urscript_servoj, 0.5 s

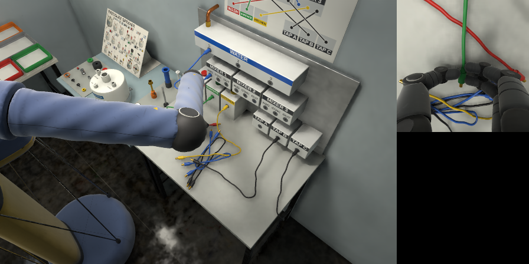R joints 68 39 -100 89 -69 -20 141, 727 -277 813, 0 -9 -100, 100 -4 1, 7, tips 0 -16 158, 15 12 160, -15 15 160. Torso joints 922. Base. Camera 254 -969 1961, 35 49 -80, 76 -64 -6
servoj([1.1908, 0.6792, -1.7458, 1.5475, -1.2100, -0.3490, 2.4601])
rq_move(242)
set_thumb([0.000, -0.016, 0.158])
set_index([0.015, 0.012, 0.160])
set_middle([-0.015, 0.015, 0.160])
set_torso([0.922])
set_base([0.000, 0.000, 0.0000])

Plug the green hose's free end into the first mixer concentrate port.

servoj([1.2239, 0.7122, -1.7485, 1.5976, -1.2161, -0.3500, 2.3449])
rq_move(255)
set_thumb([0.000, -0.009, 0.154])
set_index([0.015, 0.007, 0.157])
set_middle([-0.015, 0.008, 0.157])
set_base([0.000, 0.000, -0.0002])
